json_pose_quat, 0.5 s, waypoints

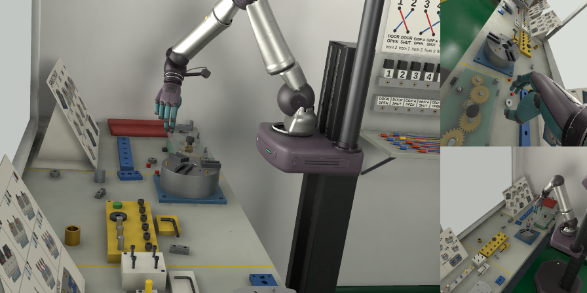R 415 -140 122, 0 0 -100, 31 95 0, 43, tips 15 18 124, 24 76 125, 6 76 125, -10 40 66, -22 39 59. Base. Camera 741 1627 631, -26 -92 -30, -97 23 11
{"arm": {"position": [0.415, -0.140, 0.122], "rotation": [0.001, 0.159, 0.987, -0.001], "gripper": 0.043, "thumb": [0.015, 0.018, 0.124], "index": [0.024, 0.076, 0.125], "middle": [0.006, 0.076, 0.125], "ring": [-0.010, 0.040, 0.066], "little": [-0.022, 0.039, 0.059]}, "base": [0.000, 0.000, 0.000]}

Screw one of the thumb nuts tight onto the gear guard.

{"arm": {"position": [0.457, -0.123, 0.106], "rotation": [0.000, -0.157, 0.988, -0.001], "gripper": 0.042, "ring": [-0.010, 0.041, 0.066], "little": [-0.022, 0.040, 0.058]}}
